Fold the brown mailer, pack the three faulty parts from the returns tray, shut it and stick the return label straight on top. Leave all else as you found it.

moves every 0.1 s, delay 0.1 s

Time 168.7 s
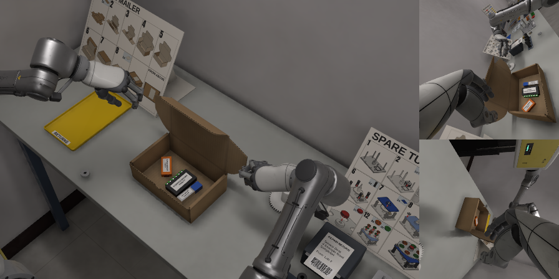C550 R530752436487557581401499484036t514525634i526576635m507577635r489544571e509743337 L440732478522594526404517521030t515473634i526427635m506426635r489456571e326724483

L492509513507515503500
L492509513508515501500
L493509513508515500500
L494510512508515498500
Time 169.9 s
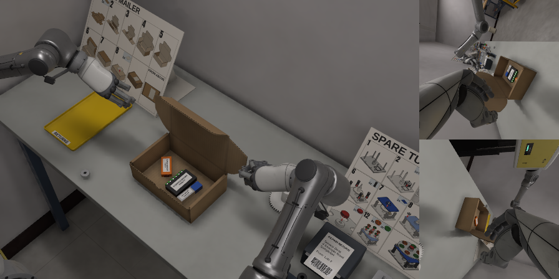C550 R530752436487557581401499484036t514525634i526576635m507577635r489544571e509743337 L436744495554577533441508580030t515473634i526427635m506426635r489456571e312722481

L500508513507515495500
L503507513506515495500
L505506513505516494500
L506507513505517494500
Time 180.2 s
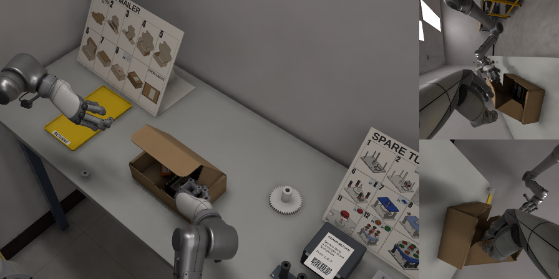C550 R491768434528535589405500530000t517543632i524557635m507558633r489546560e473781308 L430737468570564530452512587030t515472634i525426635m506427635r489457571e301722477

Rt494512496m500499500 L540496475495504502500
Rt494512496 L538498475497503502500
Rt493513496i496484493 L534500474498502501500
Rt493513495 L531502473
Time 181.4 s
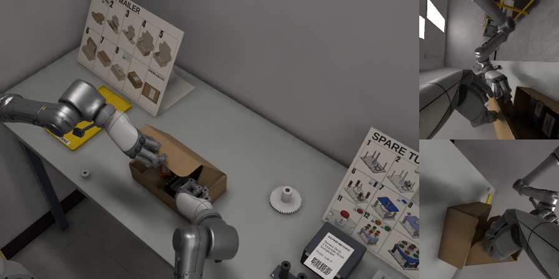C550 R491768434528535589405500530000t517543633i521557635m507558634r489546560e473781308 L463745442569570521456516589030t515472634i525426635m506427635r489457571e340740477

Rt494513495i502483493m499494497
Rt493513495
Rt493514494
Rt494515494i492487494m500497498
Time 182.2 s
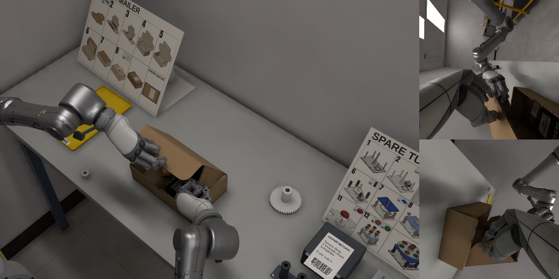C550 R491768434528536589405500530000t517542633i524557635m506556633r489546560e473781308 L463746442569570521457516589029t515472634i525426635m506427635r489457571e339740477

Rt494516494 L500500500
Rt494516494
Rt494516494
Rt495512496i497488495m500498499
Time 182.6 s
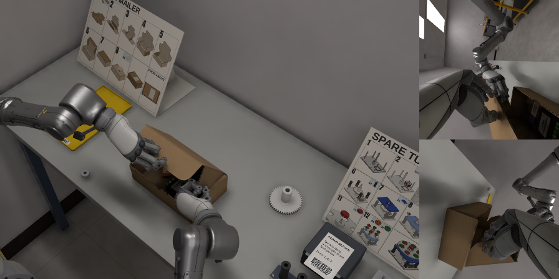C550 R491768434528536589405500530001t517540634i527558635m507557633r489546560e473781308 L463746442569570521457516589030t515472634i525426635m506427635r489457571e339740477

Rt498504499i499496499m500499500 Lt500502500
Rt500499500i500501500m500501500
hold
Rt500499500m500501500
Ri500501500m500501500
Rt500497500i500503500m500503500
Rt499492500i500509500m500508501r500499503
Rt498488500i499514500m500512502r500498506
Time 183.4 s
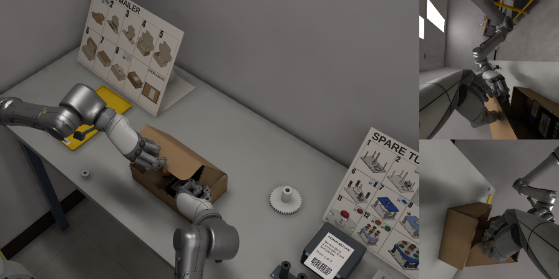C550 R491768434528536589405500530009t516536634i527561635m507561633r489546561e473781308 L463746442569570521457516589030t515472634i525426635m506427635r489457571e340740477

Rt499492501i499511500m500511502r500497507
Rr500499506
Rr500500505
R498500498m500501500r500500503
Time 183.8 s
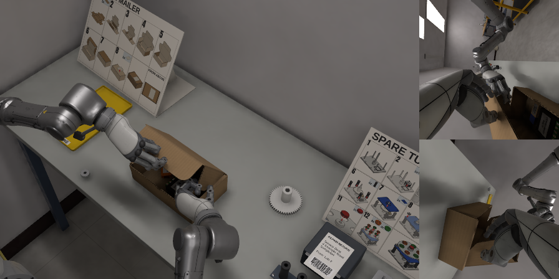C550 R491768434528536589405500530028t515528634i526572635m507572635r489544569e473781308 L463746442569570521457516589030t515472634i525426635m506427635r489457571e340740477

R494502491500499500500m500501500
R489504482
R486504473500499500500e487504476
R489503468500500501500
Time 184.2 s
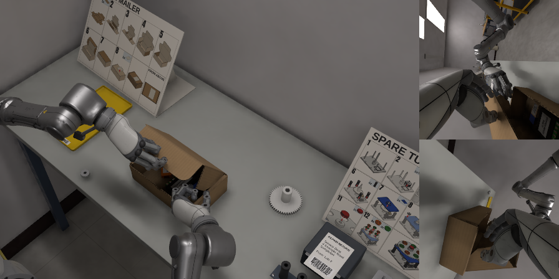C550 R487770427527536589404500529028t515528634i526572635m507573635r489543571e470782301 L463746442569570521457516589030t515472634i525426635m506427635r489457571e339740477

R502500466498502502500 Lt500502501
R518496465495504503500r500500501
R529494464493506505500e511488476
R533493466494507505500e511488479
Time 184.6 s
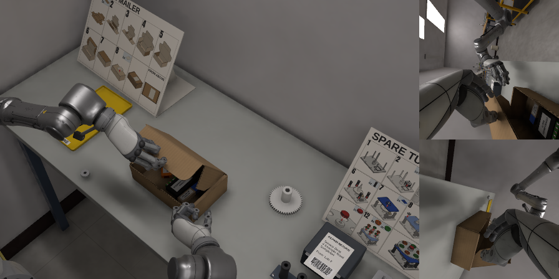C550 R495769409531544584407496536028t515528634i526572635m507573635r489543572e471779288 L463746442569570521457516589031t515473635i525426635m506427635r489457571e339740477

R522495479496504503500e509491487
hold
R500499500 Lt500499500
hold
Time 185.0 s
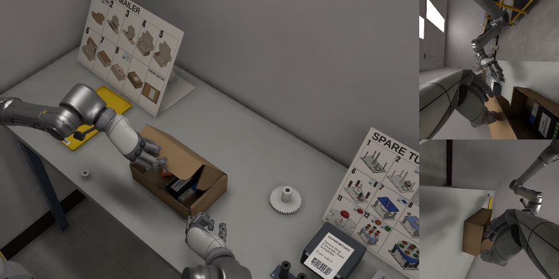C550 R499768406532546583408496538028t515528634i526572635m507573635r489543572e473777285 L463746442569570521456516589030t515473635i525426635m506427635r489457571e339740477

R501498501499501501500t500499500i500502500m500502500
R510493508494502505500t499495499i500505500m500505500
R520487515490502510500t499492499i500508500m500508500 Lt500500499
R525485520488502512500t498490500i500510500m500510500
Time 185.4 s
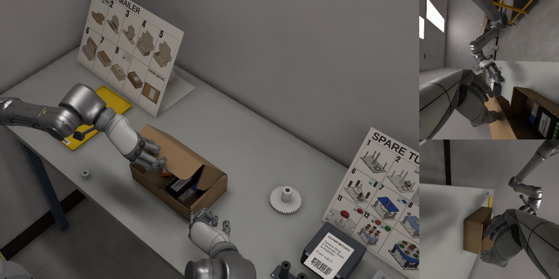C550 R504766409529555578409492540037t514524634i526577635m507577635r489543572e480774290 L463746442569570521456516589030t515473635i525426635m506427635r489457571e339740477

R525486521487502513500t498489500i500511500m500511500
R521487523488502513500t498489500i500511500m500511500e533479540
R518487527489501513500t498489500i500511500m500511500e528480544
R514489533490500514500t498489500i500511500m500511500
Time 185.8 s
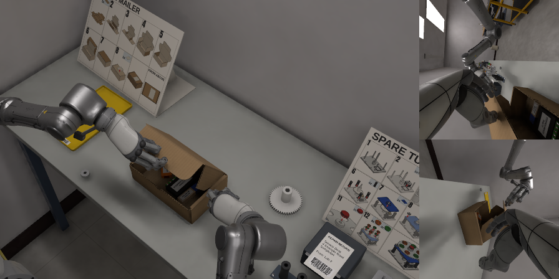C550 R513762419518574565412481545065t512511634i526591635m507591635r489543572e495764307 L464746442569570521456516589030t515473634i525426635m506427635r489457571e340740477

R511492538492500515500t498489500i500511500m500511500 Lt500499500
R508494544494499515500
R505495547495498515500i500504500
R500497546497498515500 Lt500499501
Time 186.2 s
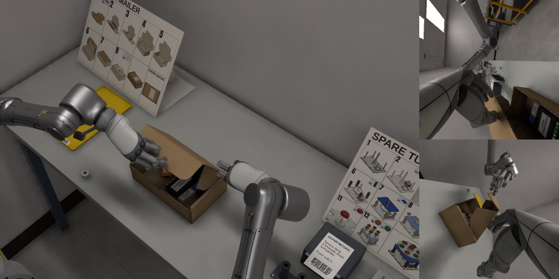C550 R517760438497582557418466545086t510500634i526602635m507602635r489543572e502755330 L463746442569570521456516589030t515472634i525426635m506427635r489457571e339740477

R496500542498498514500
R490504536499497512500
R484507529500497511500
R479510523501497510500 Lt500501500
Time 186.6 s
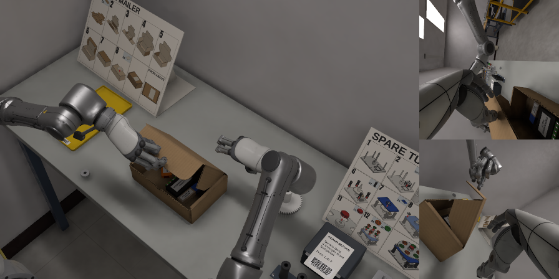C550 R512761455477581554424451543087t510499634i526603635m507602635r489543572e500750347 L463746443569570521456516589029t515471635i525426635m506427635r489457571e339740477

R475512519502496509500
R473513517503496509500
R474513516502496509500
R477512512499496506500
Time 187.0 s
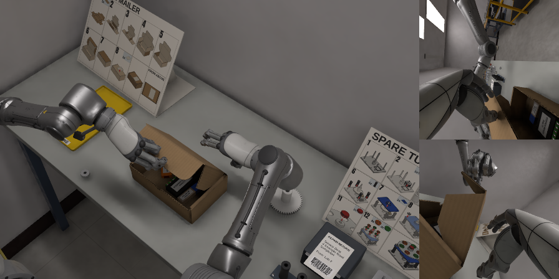C550 R501767463463575554430439536087t510499634i526603635m507602635r489543572e494752356 L463746442569570521456516589029t515472635i525426635m506427635r489457571e339740477

R480510508496496503500
R485509502492496500500
R489508497489496498500 Lt500501499
R494504497492498498500
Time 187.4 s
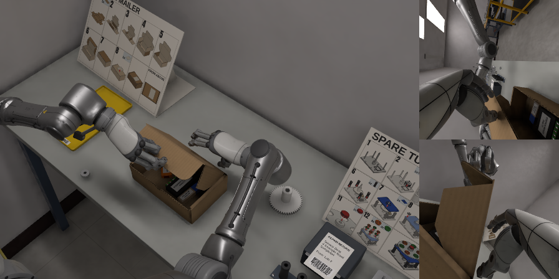C550 R494772464458580543428442539087t510499634i526603635m507602635r489543572e493750361 L463746443569570521457516589029t515472634i525426635m506427635r489457571e339740477

Lt500502499
hold
Lt500501500
R499499499500499500500 L499501499t500501501
R499500498500498499500 L501509500500499500500
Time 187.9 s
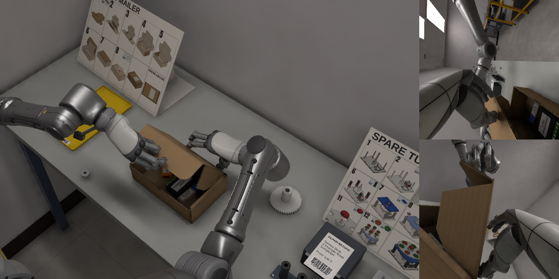C550 R494772464459582541428444540087t510499634i526603635m507602635r489543572e493750361 L463746442569569521457516589030t515473633i525426635m506427635r489457571e339741477

R498500498500496498500 L504517501500498500500
R498500498499496498500 L504520501t500501501
R498501498499495498500 L502521500e498515491
R497501498499495497500 L500521499e497515491
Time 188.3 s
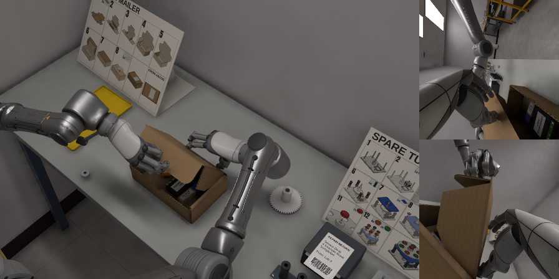C550 R493773464458583537424446536087t510499634i524603635m507602635r489543572e493747364 L465754443568570522455516588030t515473634i525426635m506427635r489457571e339746473

R497500498498494496500i502499500 L498521498e495512493
R497500498498494495500 L498521496t500501500
R497501498498494494500i503499500 L498521496
R497502498498494494500 L497520496
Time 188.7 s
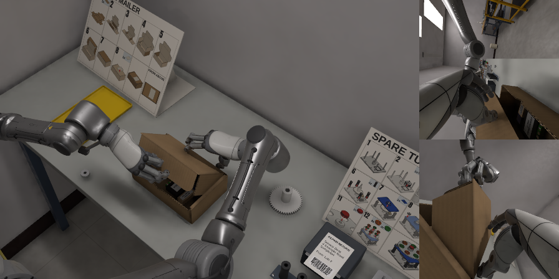C550 R492773463461587532418452531087t510499634i524603635m507602635r489543572e494743367 L463763442568569522455516588028t515471634i525426635m506427635r489457571e336751470

R496501498498494493500 L497520495
R496502497498495493500 L497519495t499503501
R497502497498495493500i503499501 L496517495t499504501
R498501498 L498510496
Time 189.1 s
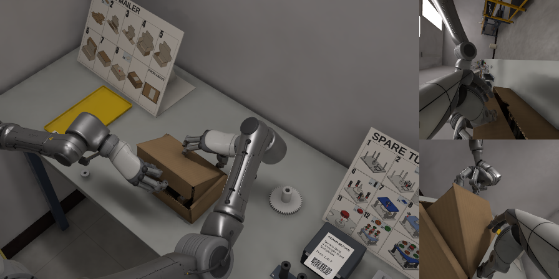C550 R492774463466590527412459526087t510499634i525603635m507602635r489543572e494741369 L462771440568570522455516588028t515471634i525426635m506427635r489457571e333756467

Ri503498501
Lt499504500
Lt499505500
L499498500
